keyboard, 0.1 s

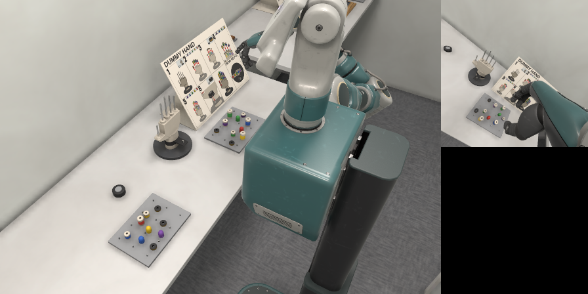R 116 695 1043, 0 100 0, -86 0 50, 40, tips 15 21 125, 22 78 127, 4 73 125, -16 134 108, -35 118 92. Base. Camera 1809, 0 71 70, 100 0 0

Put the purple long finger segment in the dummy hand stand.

> f1 x2
